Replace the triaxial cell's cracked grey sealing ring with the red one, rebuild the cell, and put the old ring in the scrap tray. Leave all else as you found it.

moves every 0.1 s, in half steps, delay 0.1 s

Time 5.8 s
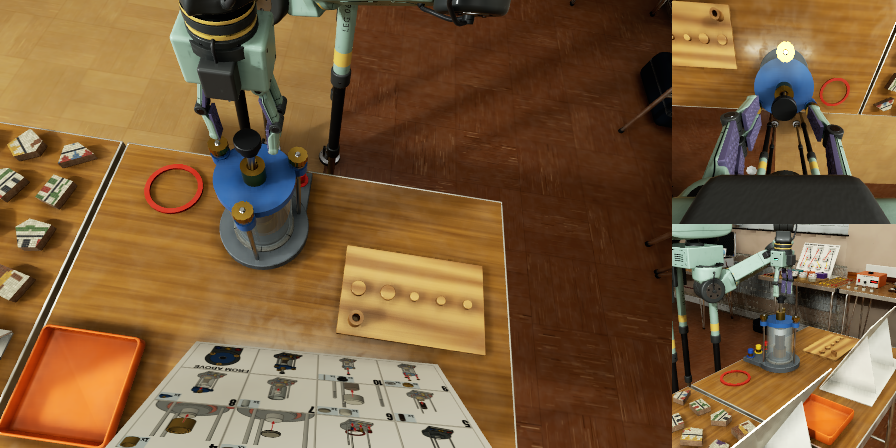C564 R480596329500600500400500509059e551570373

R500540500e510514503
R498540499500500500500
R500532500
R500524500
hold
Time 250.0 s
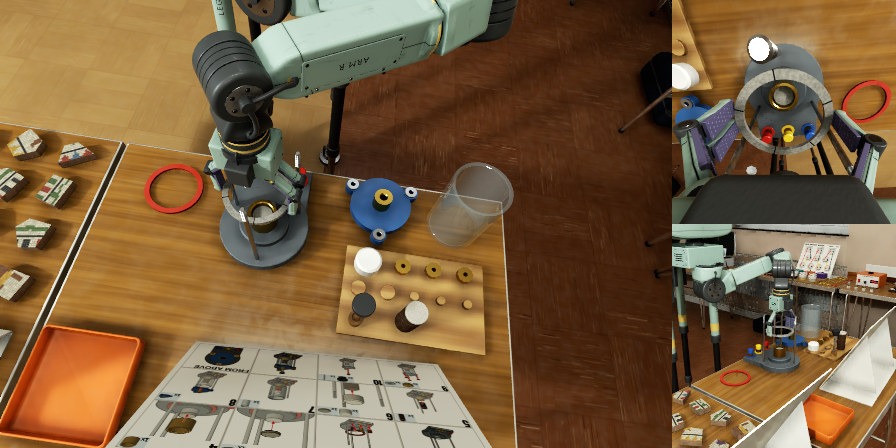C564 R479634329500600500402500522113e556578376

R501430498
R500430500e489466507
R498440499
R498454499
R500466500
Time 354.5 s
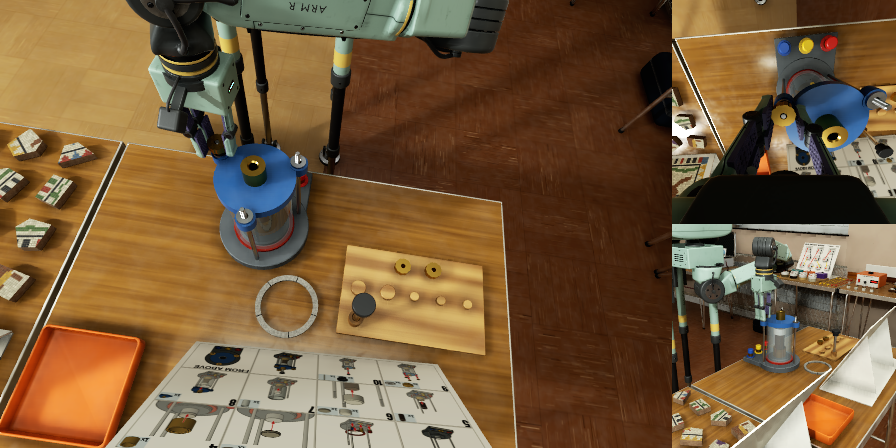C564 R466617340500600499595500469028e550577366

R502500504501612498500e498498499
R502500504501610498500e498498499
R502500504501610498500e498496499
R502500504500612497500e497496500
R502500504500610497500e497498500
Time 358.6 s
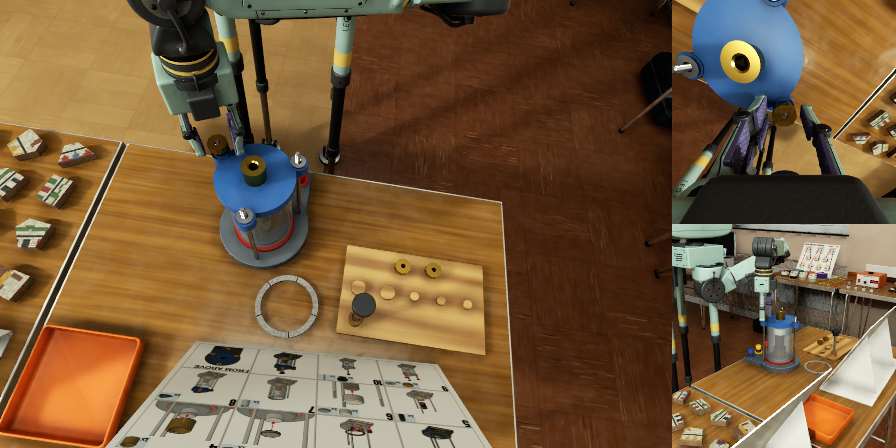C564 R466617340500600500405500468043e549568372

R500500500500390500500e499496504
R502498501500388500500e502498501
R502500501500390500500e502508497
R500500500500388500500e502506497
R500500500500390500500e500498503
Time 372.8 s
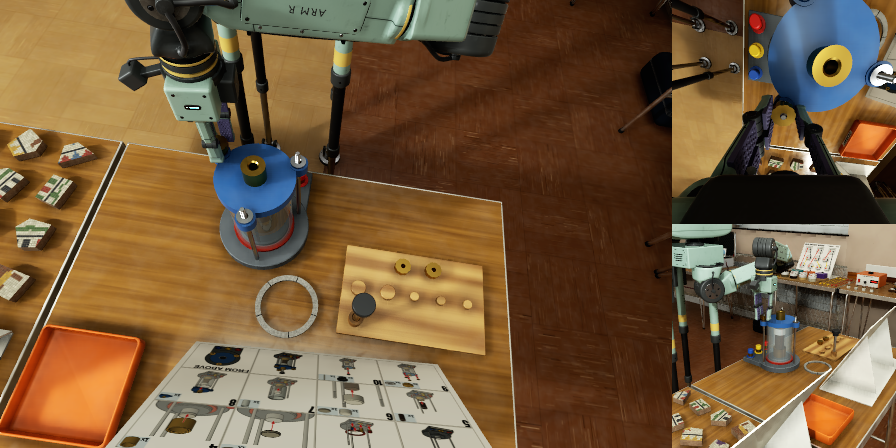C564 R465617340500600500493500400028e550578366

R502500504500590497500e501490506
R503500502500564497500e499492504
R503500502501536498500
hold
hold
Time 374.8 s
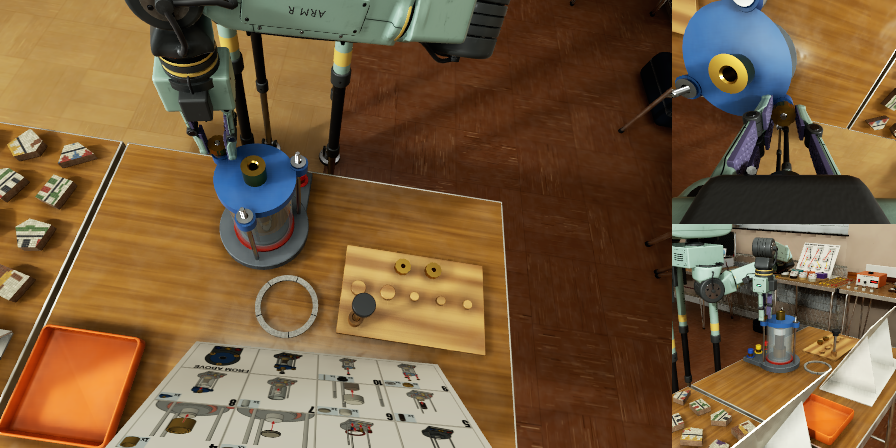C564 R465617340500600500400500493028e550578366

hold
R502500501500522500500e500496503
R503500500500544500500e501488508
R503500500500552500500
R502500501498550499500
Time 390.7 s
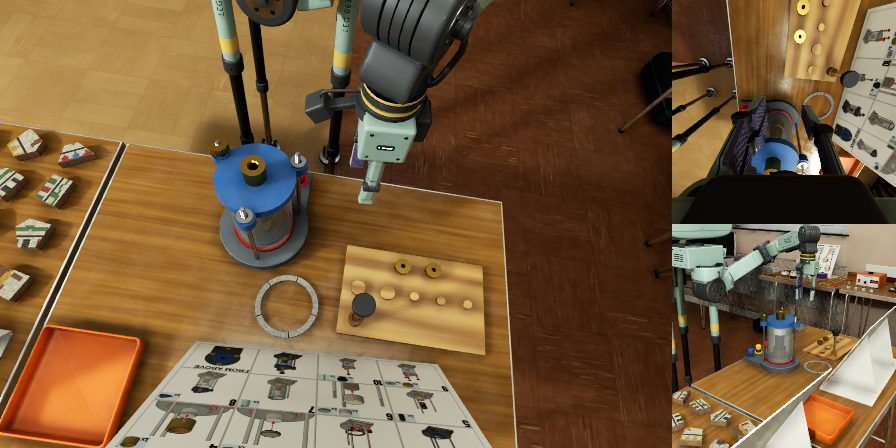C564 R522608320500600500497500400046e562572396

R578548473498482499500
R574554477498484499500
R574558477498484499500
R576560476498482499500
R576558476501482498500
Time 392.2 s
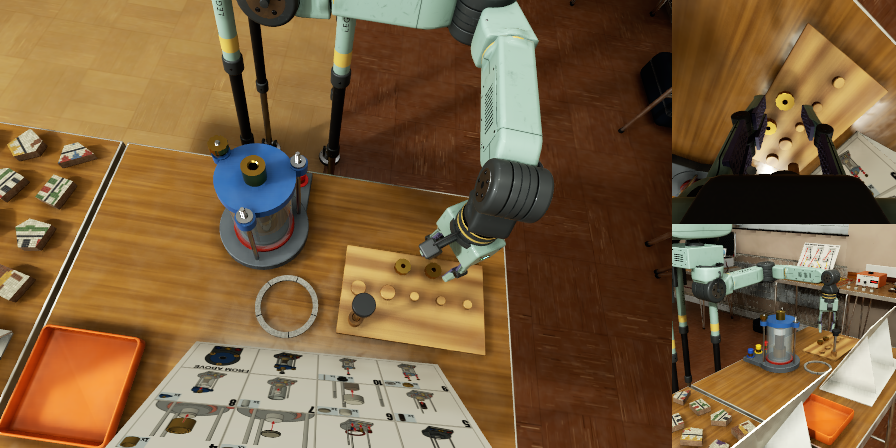C564 R560654309500600500541500409046e569597399

R500518500
R501514498
hold
hold
hold
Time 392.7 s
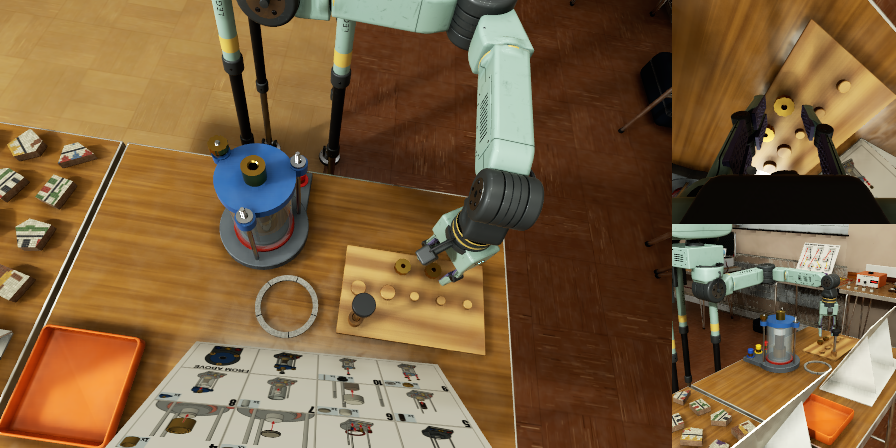C564 R560659308500600500542500409046e569599398

R500500500
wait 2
R500508500500500500503
R500516500500500500496
R500522500
R501522498500500500491
R501522498
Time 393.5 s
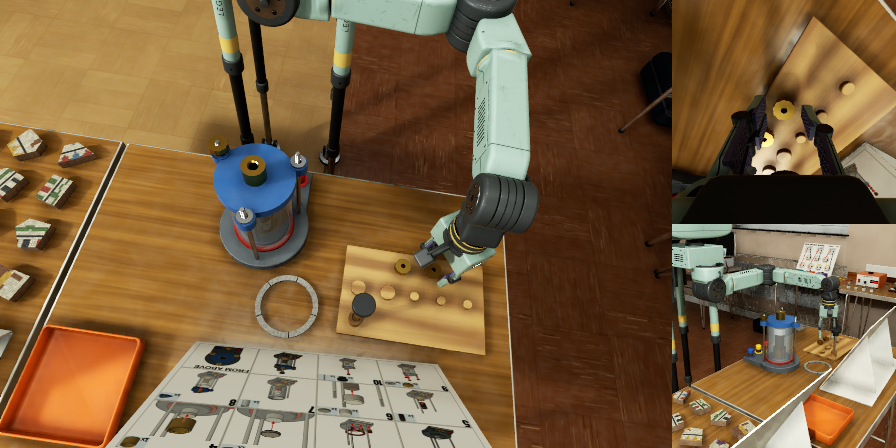C564 R560662308500600500542500409042e569600398

R501518498
R500510500
R500504500
hold
R500500500500500500480
hold
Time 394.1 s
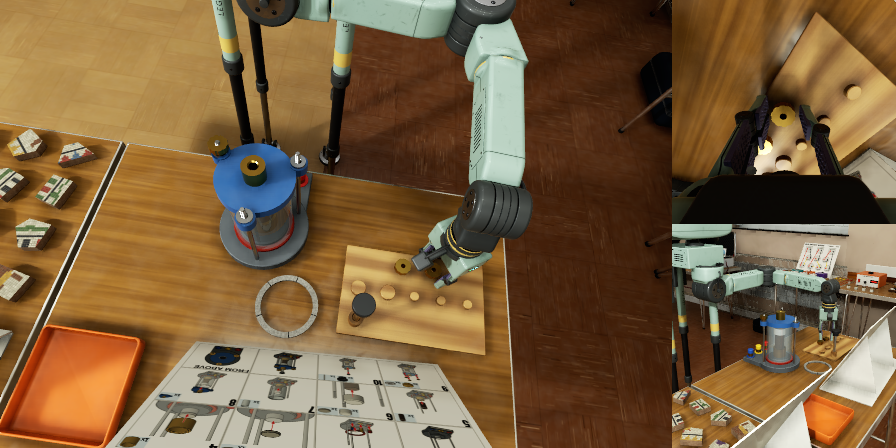C564 R560665308500600500542500409040e569602398

hold
hold
hold
hold
hold
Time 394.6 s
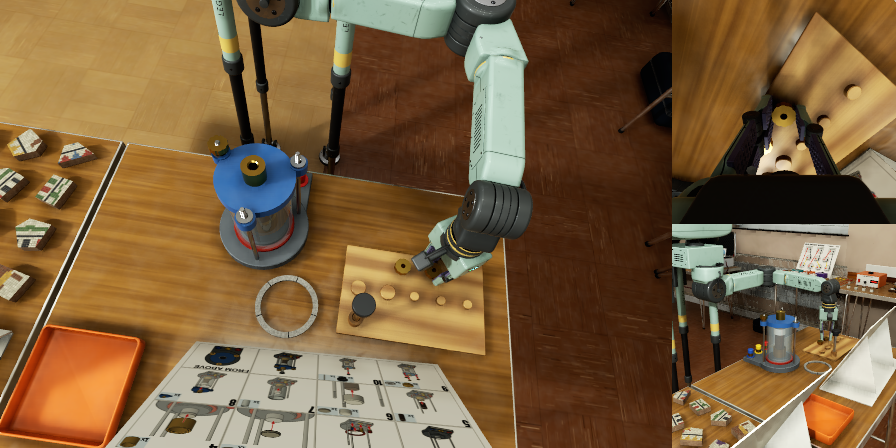C564 R560665308500600500542500409028e569602398

hold
R500490500500484500490
R500478500500468500500
R500462500500460500500
R500450500500460500500
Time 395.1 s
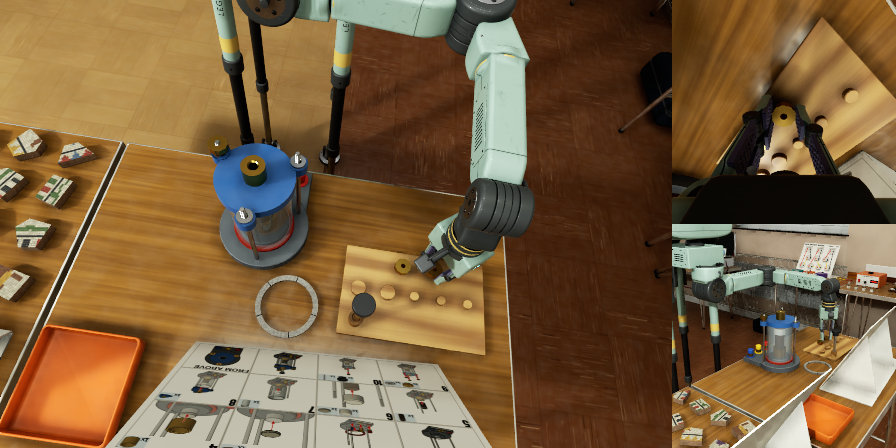C564 R560663308500600500552500414028e569601398

R500446500500462500500
R499444502500462500500
R500448503500462500500
R502444501500462500500
R502444501500462500500
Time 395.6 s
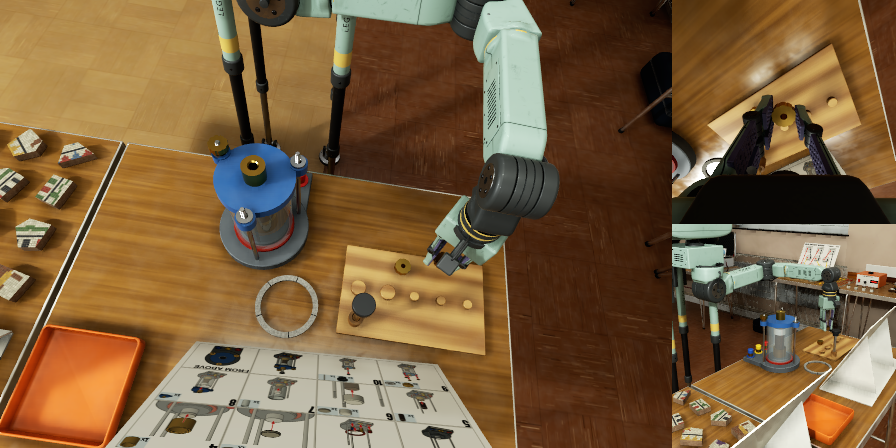C564 R560650308500600499578499438028e569593399

R497442500500460500500
R492446501502460501500
R484450500502460501500
R474458500500462500500
R464460500500462500500
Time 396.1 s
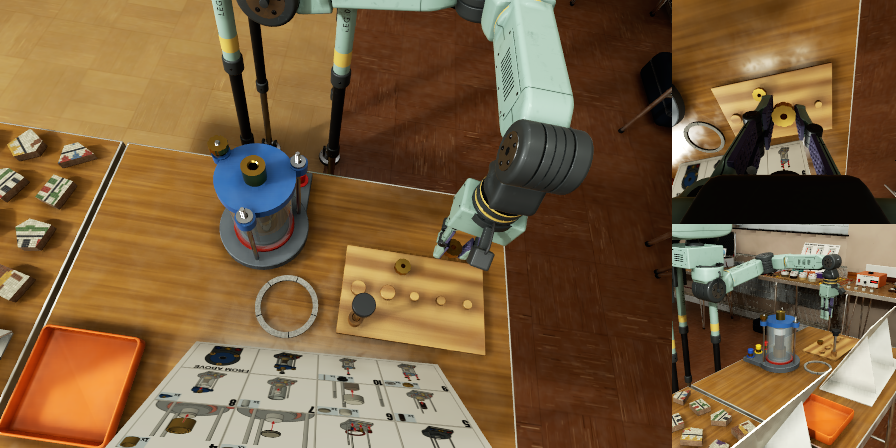C564 R559636308500600500595500469028e567585398

R456462501500462500500
R455462502500462500500
R455462502500462500500
R455464502502460501500
R455464502502460501500
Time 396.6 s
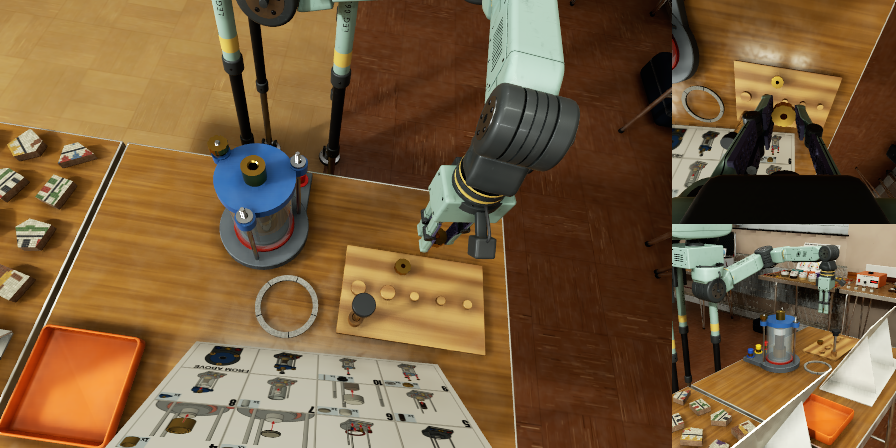C564 R548626309501600499600499504028e565577397

R455464502500462500500
R456464504500462500500
R455466502499460502500
R455468502499462502500e494492488
R458466502500462500500e495500483
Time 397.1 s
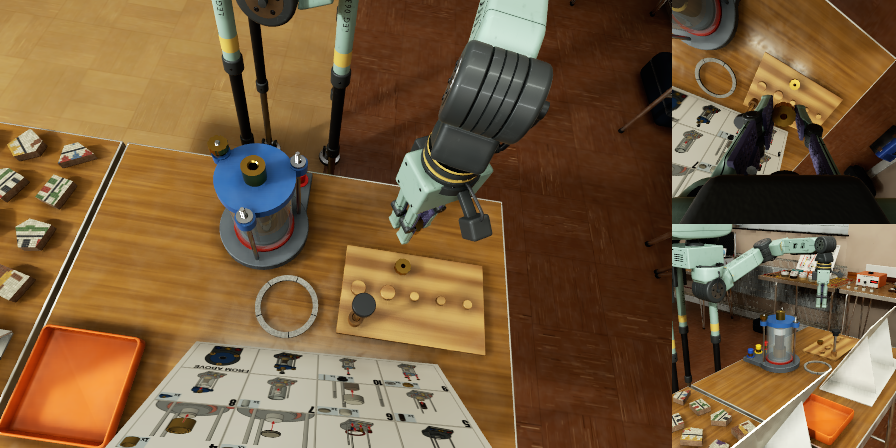C564 R536616309500600500592500539028e561568396

R458466502502460501500e492496481
R456466501502462501500e492498478
R453470501500462500500
R453478501500462500500e490486484
R450482501500460500500e492500478
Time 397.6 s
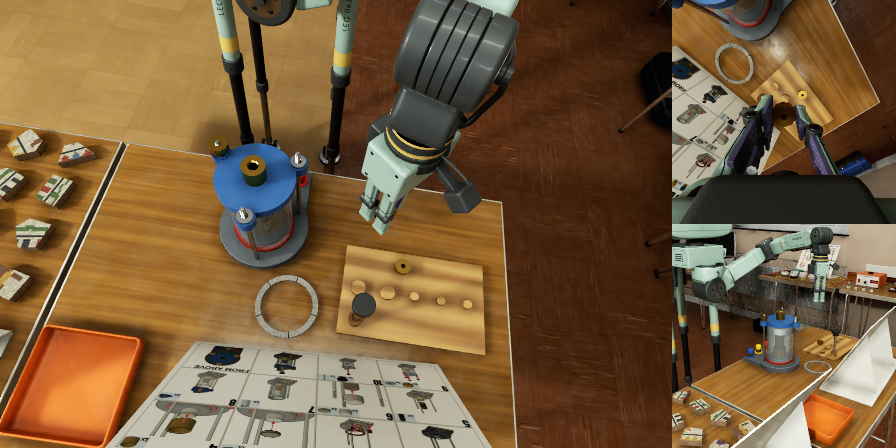C564 R525608310500600500573500568028e559567391

R448486502502460501500e491504475
R446492503502460501500
R446494503500462500500
R445496502500462500500e485484483
R442496502499462502500e488502473
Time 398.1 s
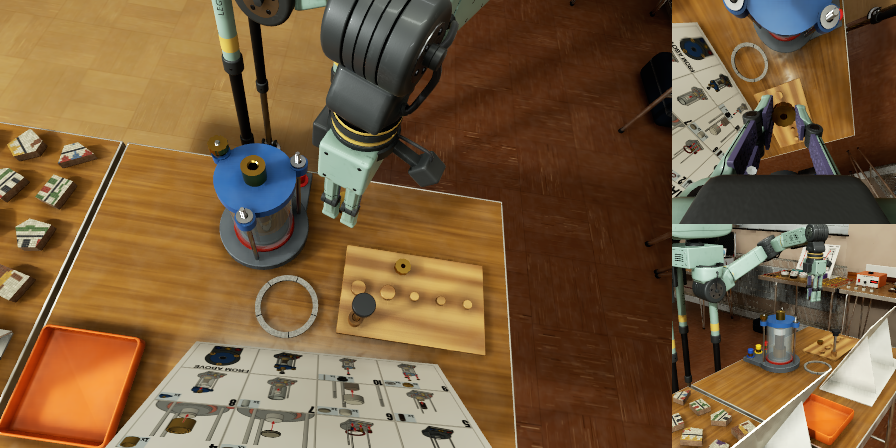C564 R511605311501600500544500590028e555564386

R445494502499462502500
R445494502500462500500e482488478
R443494504500460500500e484498469
R442496502500460500500e485502468
R445496502502462501500
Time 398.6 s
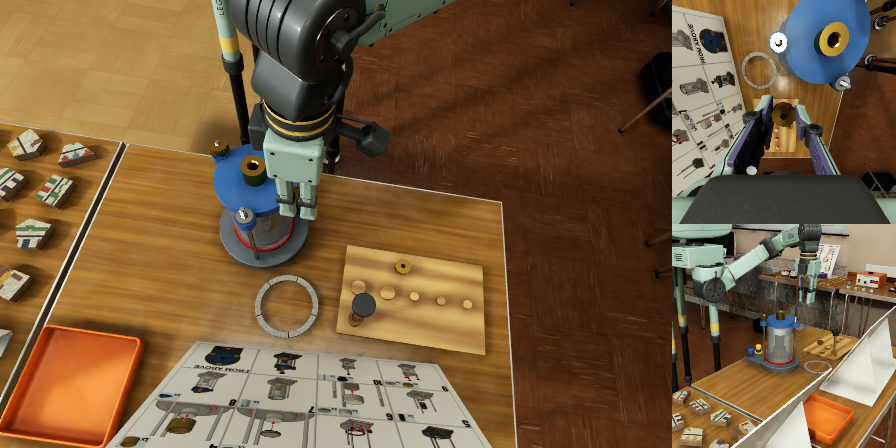C564 R496603311501600500511500599028e551563380

R443496504502462501500e475480480
R445496505499462502500e480496474
R446496503499460502500e481502472
R459498500500460500500
R472500500500464500500
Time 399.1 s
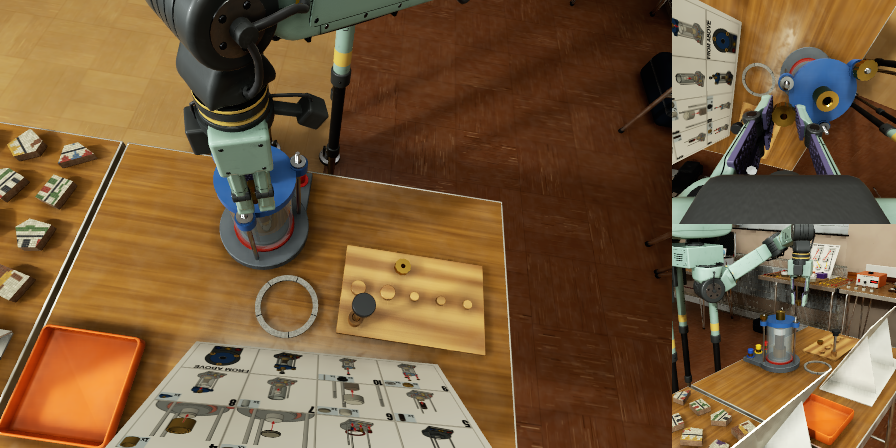C564 R482602312500600500475500597028e546561373

R484502500500478500500
R494506501
hold
R500502500499500502500
hold
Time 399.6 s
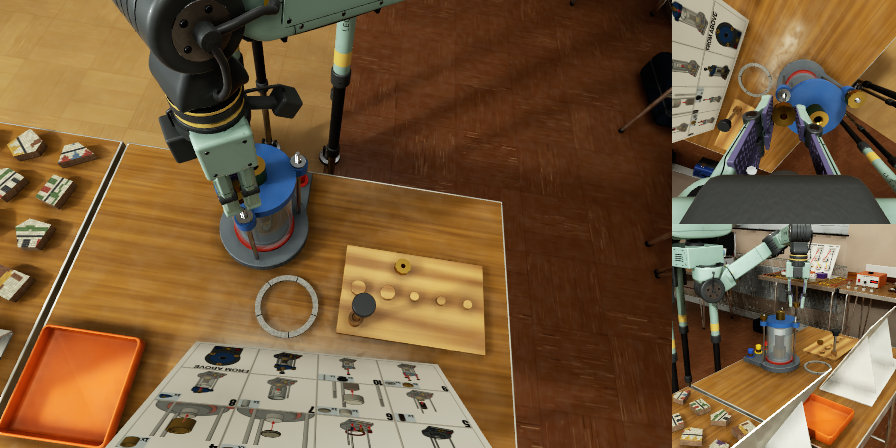C564 R478603312500600500459500591028e543558372

hold
hold
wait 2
R500508500
R500518500
R500524500
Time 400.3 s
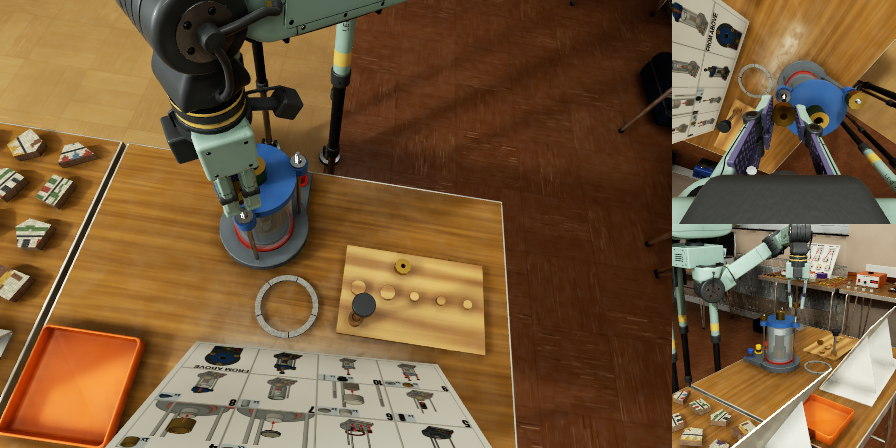C564 R478604312500600499459500591028e544559372

R498524499
R498522499
R498520499
R500516500
R500512500
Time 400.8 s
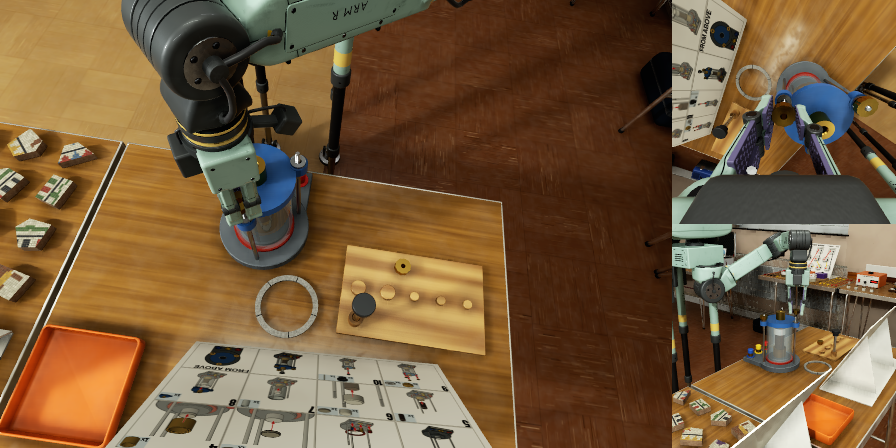C564 R477610312500600500459500591028e545561372

R500512500
R500510500
R500510500
R500510500
R499510502
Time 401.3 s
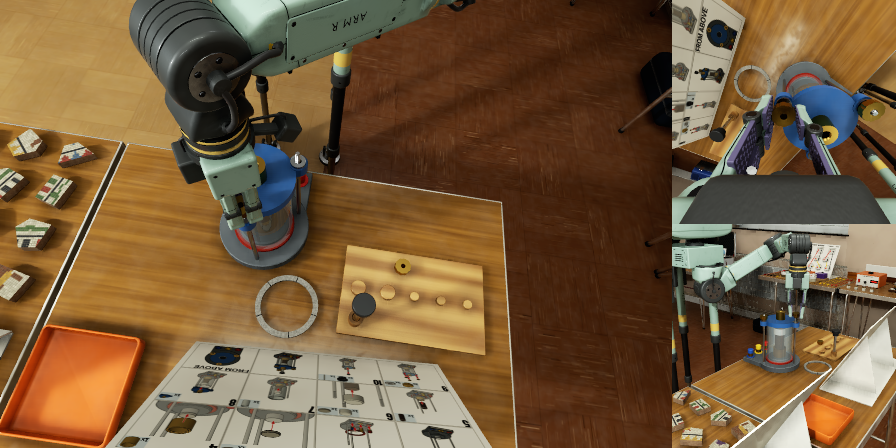C564 R477613312500600500459500591028e545562371

R499510502e502508494
R500510500
R500510500
hold
hold
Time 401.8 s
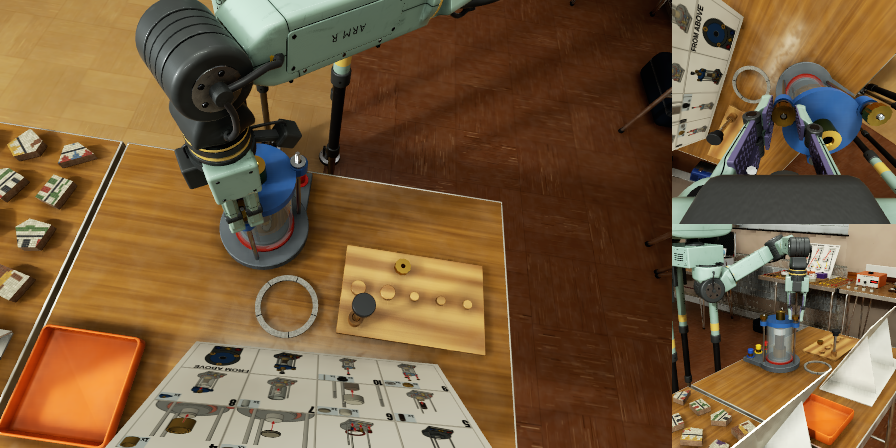C564 R477616312500600500459500591028e546563371

hold
R500500500500522500500
R500500500500548500500
R500502500500576500500
R500502500500598500500e507544478
R500502500500610500500
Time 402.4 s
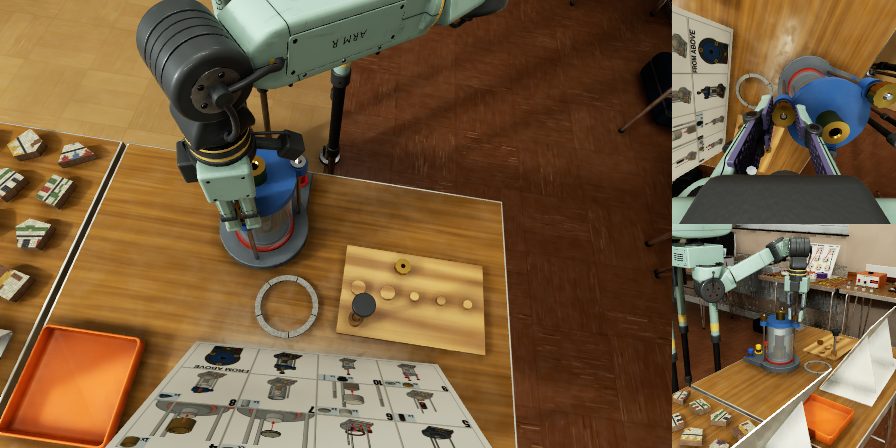C564 R477616312500600500489500599028e547567369

R500502500500610500500
R500502500498612499500
R500502500498610499500e500518490
R500502500500612500500e499512494
R500502500500606500500e500496503
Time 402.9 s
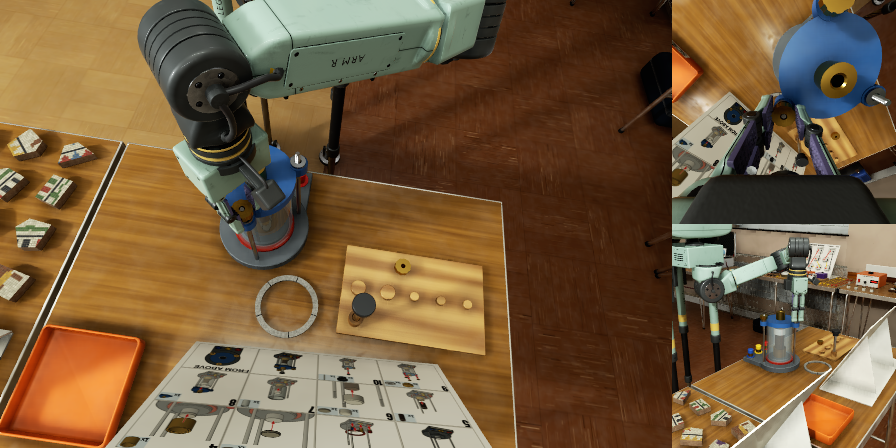C564 R477616312500600500578500563028e548577364

R500502500500588500500e499496502
R500502500500566500500
R500502500500536500500
R500502500500514500500
hold
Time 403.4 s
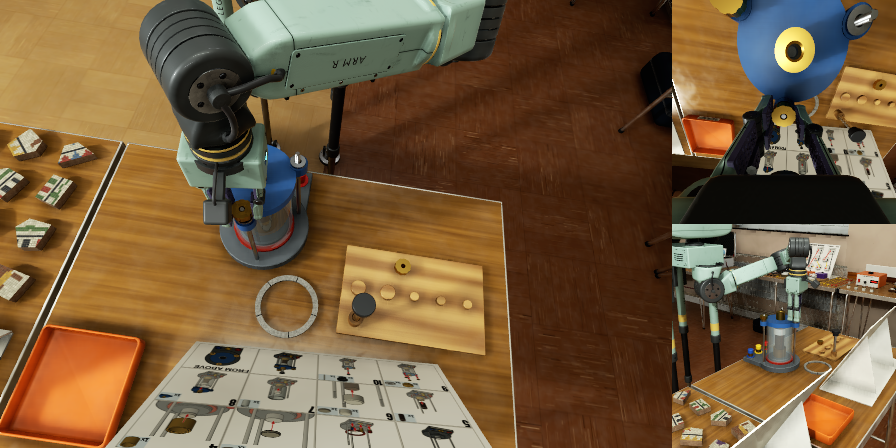C564 R478616312500600500600500499028e548577364

hold
R498502499500522500500e499496502
R498502499500546500500e498486506
R500502500500574500500
R500502500500598500500e500502497
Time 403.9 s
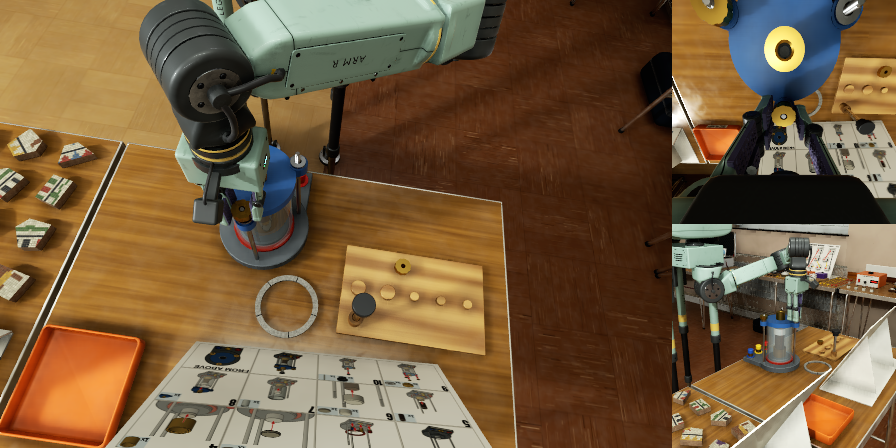C564 R478616312500600500598500483028e548576365

R500502500501608498500e500500497
R499502502498610499500e499494502
R499502502500610500500e498500499
R499502502501610498500e498506496
R499502502500612497500e498500499
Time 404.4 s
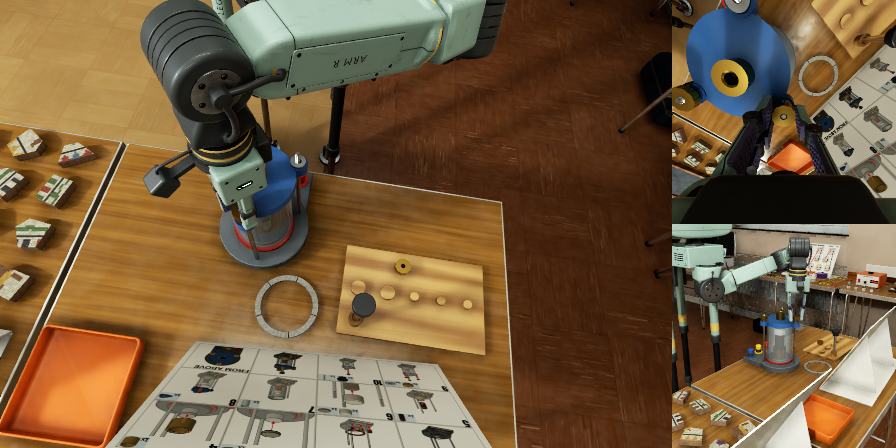C564 R478616312500600500553500415028e548577364

R499502502500610500500e498500499
R499502502500610500500e500494503
R499502502500610500500e500500500
R498502503500610500500e500496503
R499502504500610500500
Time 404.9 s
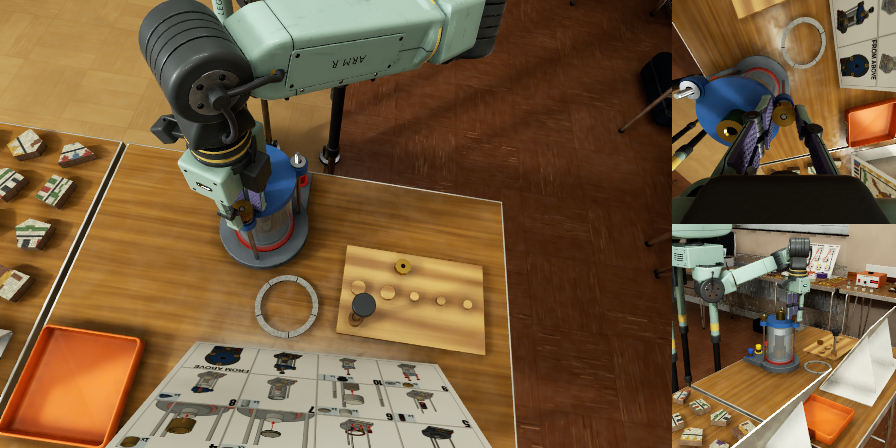C564 R477616312500600500449500414028e548577364

R499502504500610500500e500500500
R500502503501610498500e500500500
R500502503501612498500e499490504
R500502503500612500500e500504500
R500502503500612500500
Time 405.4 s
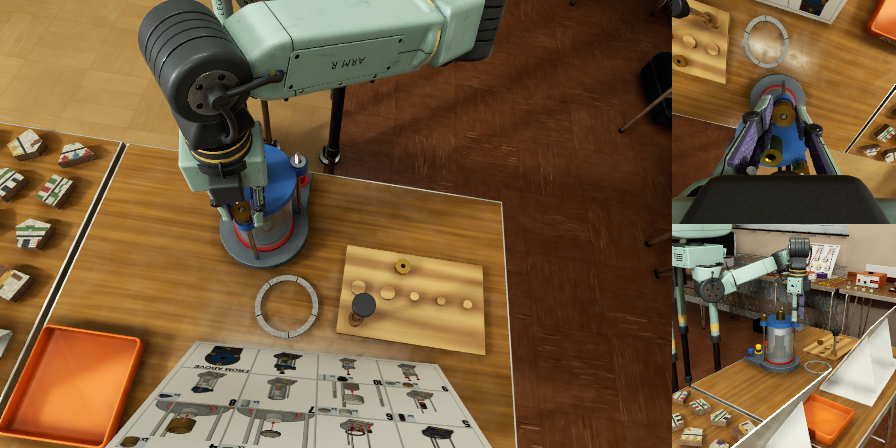C564 R477616312500600500400500496028e548577364

R500502503501606498500e500518490
R500502503501588498500e500496500
R502502501501564498500
R502502501501536498500
hold
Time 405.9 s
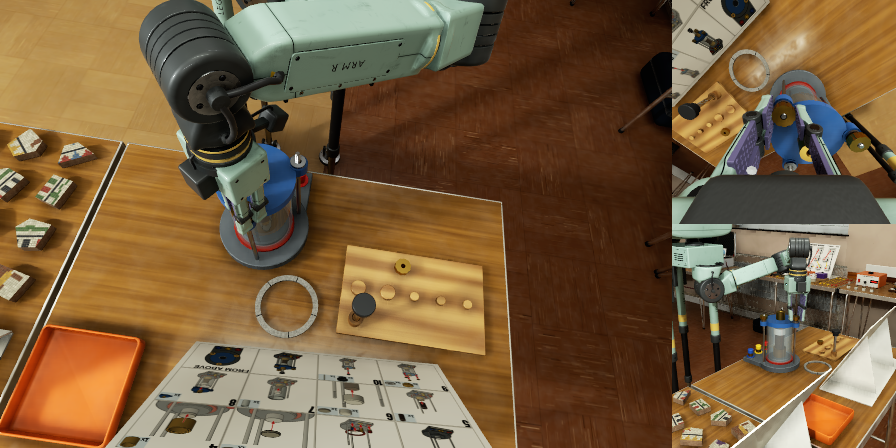C564 R477616312500600500430500571028e548579363

hold
hold
R502502501500500500515
R502500501500496500500
R502498501500476500500
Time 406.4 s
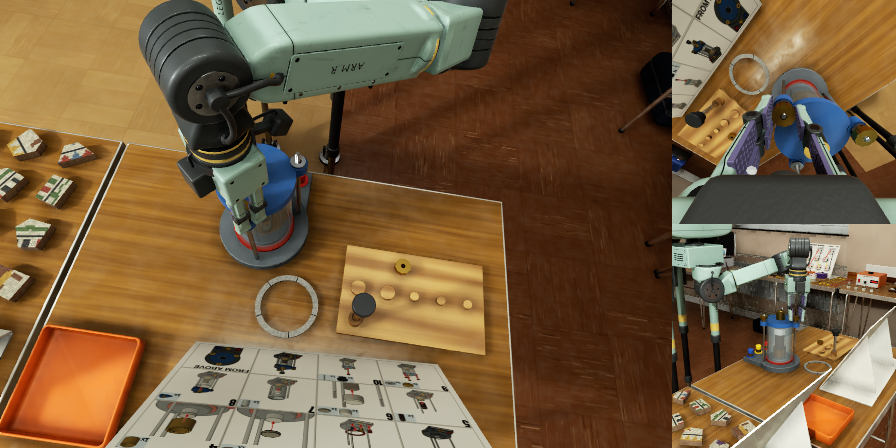C564 R477616312500600500435500576029e548580363

R500498500500452497500
R500498500500424500500e496466515
R500498500500402500500
R500498500500392500500
R500500500500392500500
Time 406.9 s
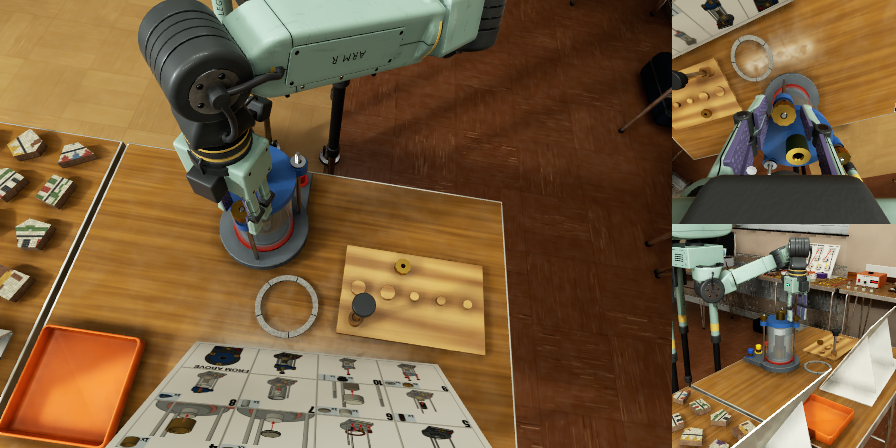C564 R478616312500600500406500534043e548574366

R500502500499390502500e498480512
R500500500499388502500e499486507
R500500500500392500500e500500500
R500500500500392500500e500502500
R500500500500388500500e502508497
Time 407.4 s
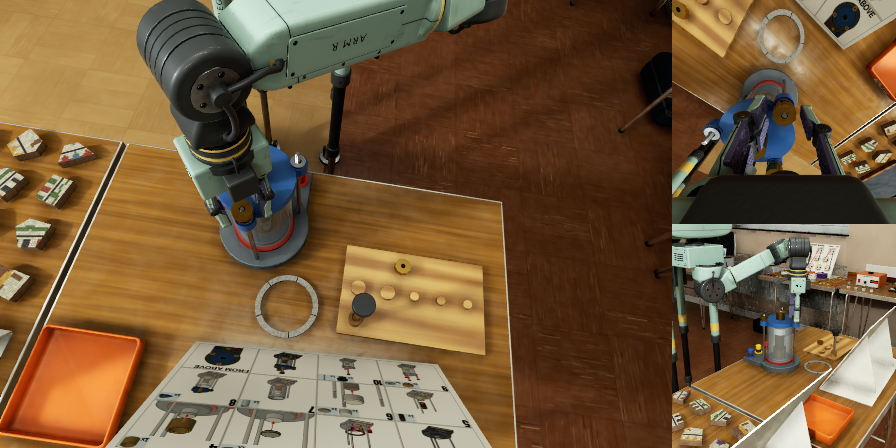C564 R477616312500600500420500440043e547568368

R500498500500388500500e500498500
R500500500500388500500e500500500
R500502500500388500500e499496504
R500500500499388502500e502500501
R500500500500388500500e502506497
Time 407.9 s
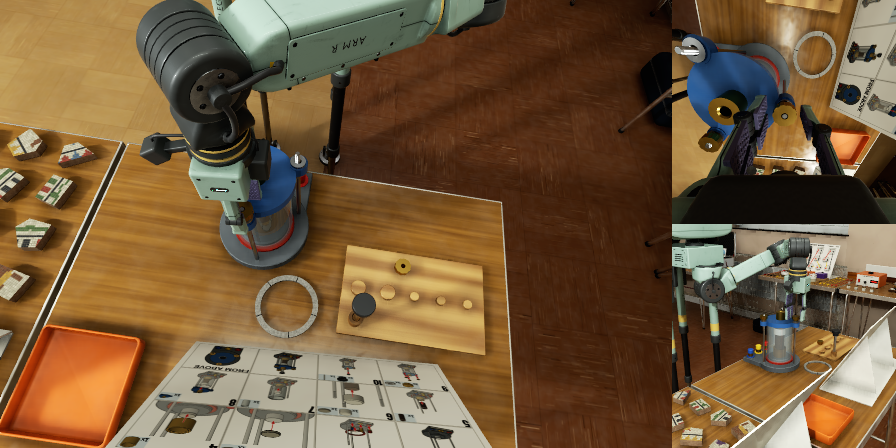C564 R477616312500600500507500400043e547568368

R500500500500388500500e501504498
R500502500500388500500e500502500
R500500500498390499500e500496503
R500500500500388500500e500498500
R500500500500388500500e499496502
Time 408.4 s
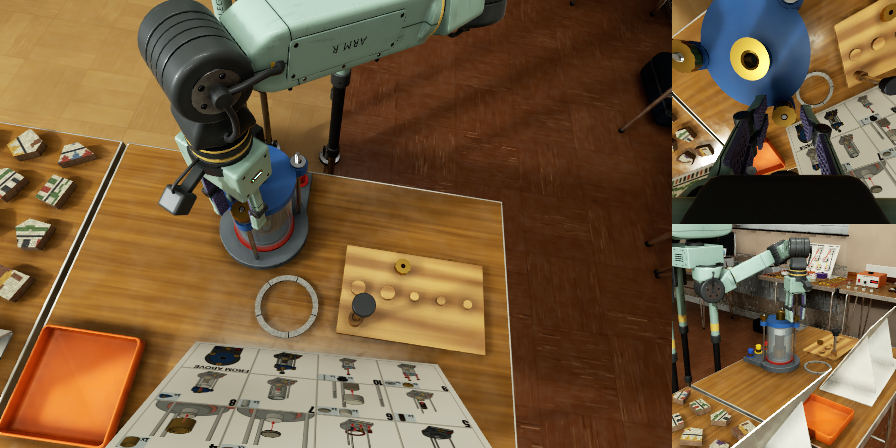C564 R477616312500600500587500452043e547568368

R500500500500392500500e501508496
R500500500500390500500e500498500
R498500499500388500500e501504498
R500500500500388500500e498494503
R500500500500390500500e500502500
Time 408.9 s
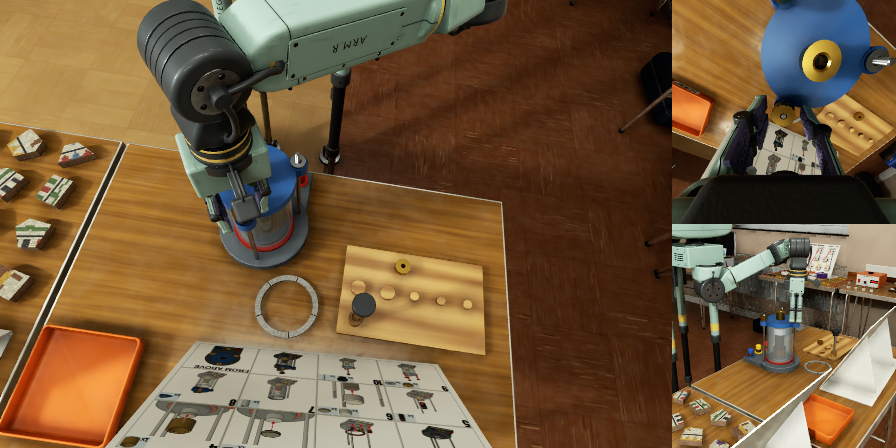C564 R478616312500600500588500548043e547568368

R500498500500390500500e500500500
R498500499500390500500e502506497
R500500500500388500500e498488506
R500500500500392500500
R502500501500410500500
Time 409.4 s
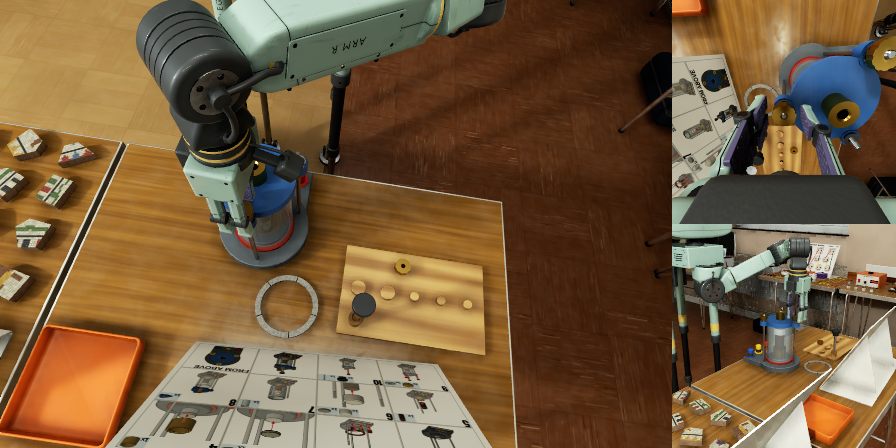C564 R477616312500600500508500600043e547568368

R499500502500436500500e498488506
R500500500500464500500
hold
hold
R502500501500500500478
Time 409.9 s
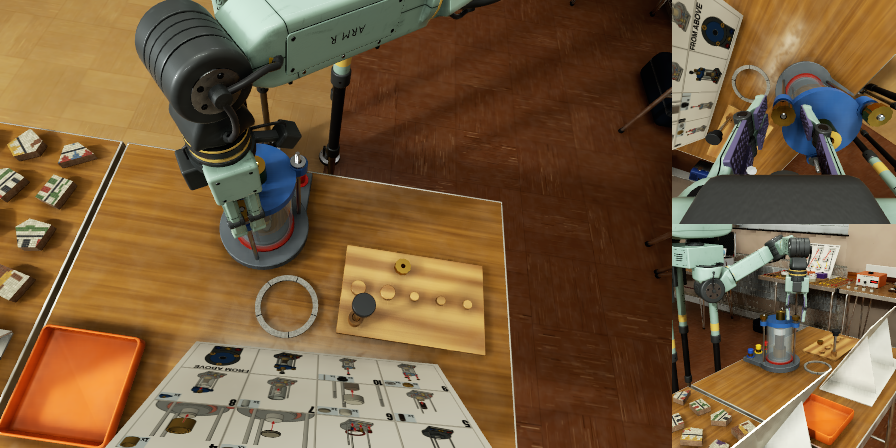C564 R477616312500600500459500591043e546564370

hold
hold
hold
hold
hold
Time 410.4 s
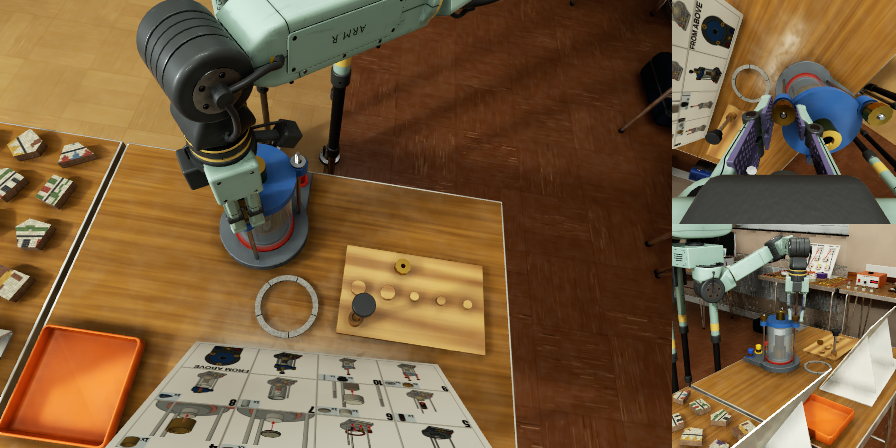C564 R478616312500600500459500591028e546564371

hold
R500500500500500500490
hold
hold
hold
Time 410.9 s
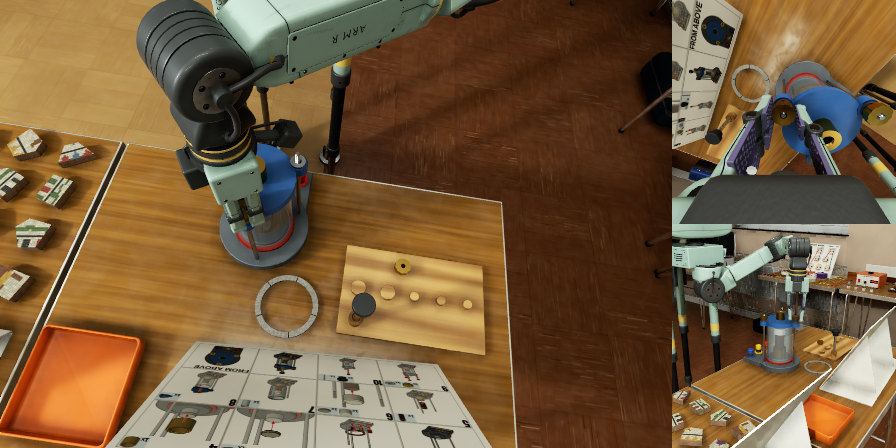C564 R478616312500600500459500591028e546564371

hold
R498500499500524500500
R498502499500550500500e506526487
R498502499500578500500
R498502499500598500500
R497502500500608500500
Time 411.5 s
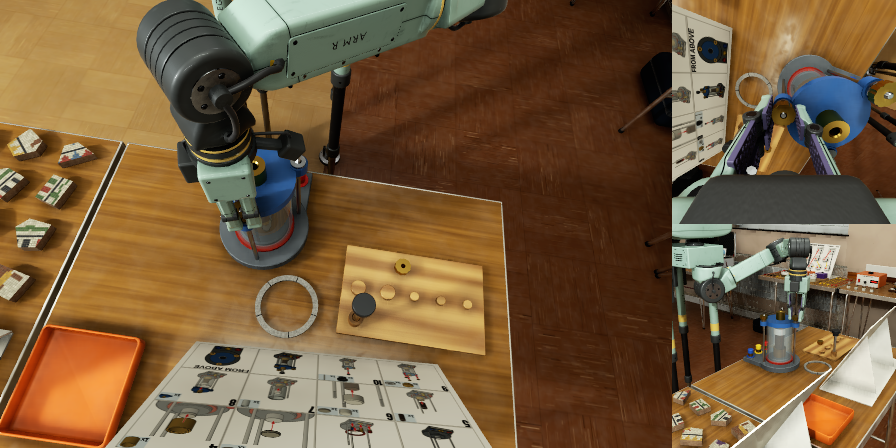C564 R478616312500600500481500598028e547568369

R497502500500610500500e506548477
R497502500500614500500
R497502500500612500500e501516493
R497502500502610501500
R497502500502612501500e500498500
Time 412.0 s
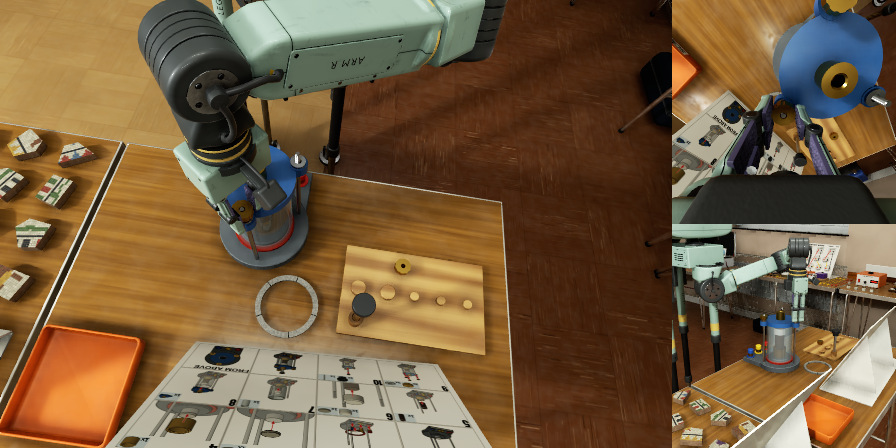C564 R478616312501600499576500565028e548577364

R497502500500614500500
R497502500500614500500e499492504
R498502503501610498500e499498502
R498502503501612498500e499490504
R498502503501614498500e500502497
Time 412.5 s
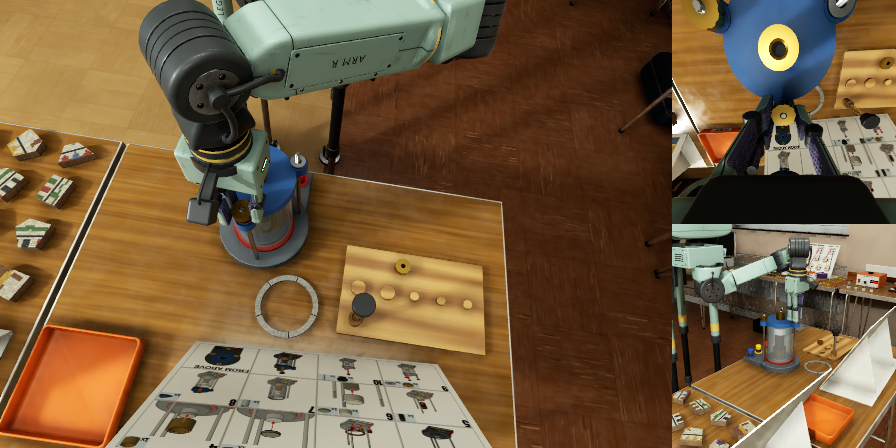C564 R477616312500600499596500471028e548577364

R499502504501614498500e500500500
R500502503501610498500e500504497
R500502503501612498500e499496502
R500502503501610498500e500498500
R500502503501612498500e499494502
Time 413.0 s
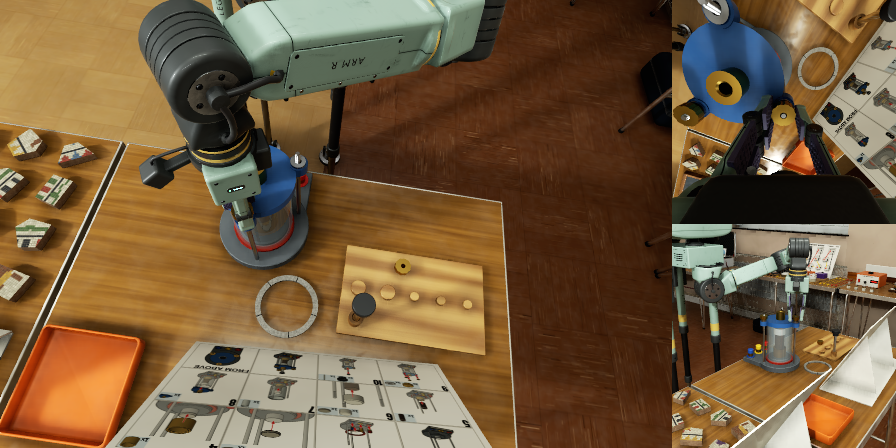C564 R477616312500600499527499404028e548577364

R500502503501614498500e500498500
R502502501501612498500e500506497
R502502501501612498500e500500500
R502502501501610498500e500500500
R502502501501612498500e500494503
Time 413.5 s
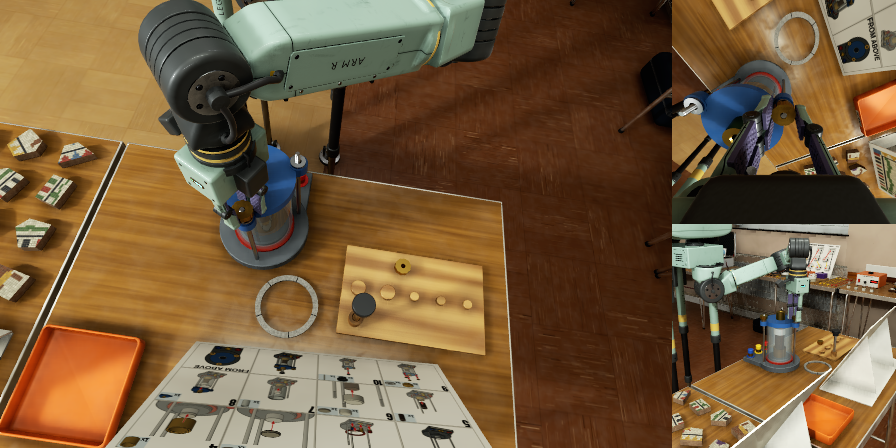C564 R477616312500600500434500425028e548577364

R502502501501610498500
R500500500498610499500e500498500
R500500500498612499500e498500499
R500500500498612499500e498508496
R500502500501606498500e500502497
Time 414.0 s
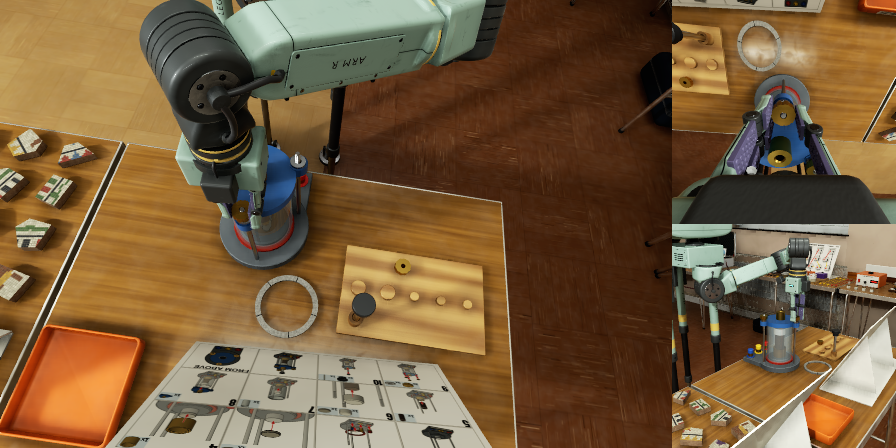C564 R477616312500600500401500516028e548577364

R500502500501586498500
R500502500498564499500
R500502500498536499500
hold
hold
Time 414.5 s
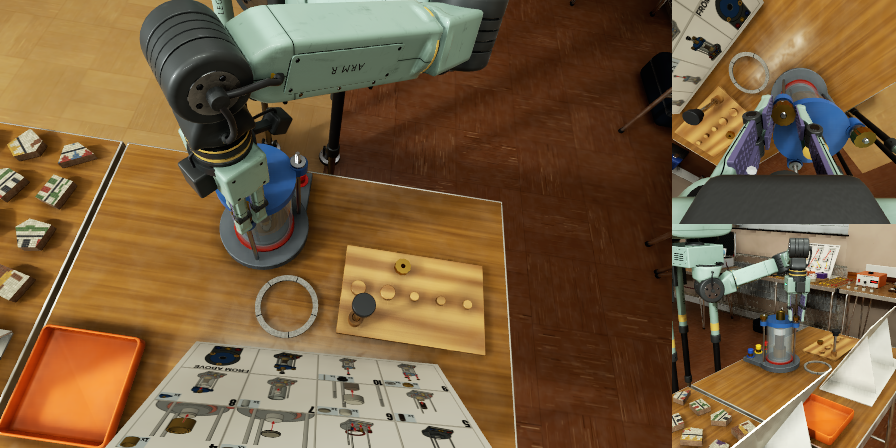C564 R477616312500600500434500575028e548580363

hold
R500502500500500500515
hold
R500500500
hold
